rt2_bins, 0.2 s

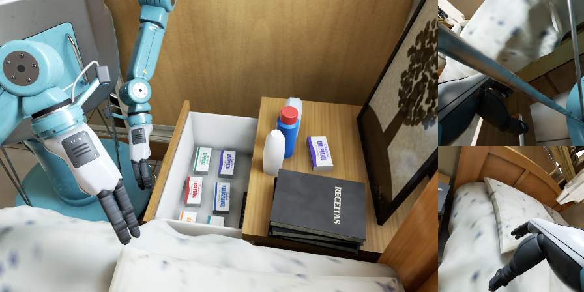R 524 2 493, 0 0 -100, 100 0 0, 96, tips 15 -12 123, 21 106 124, 4 106 125. L 232 141 155, 13 -5 -99, -90 42 -14, 70, tips 15 -4 124, 21 -89 126, 4 -89 125. Camera 878 -39 971, -56 37 -75, 58 82 -2

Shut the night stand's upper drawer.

0 128 128 128 128 128 128 0 128 128 128 128 128 128 128 128 128 143 143 123 132 120 131 68 128 128 128 128 128 128 128 128 128
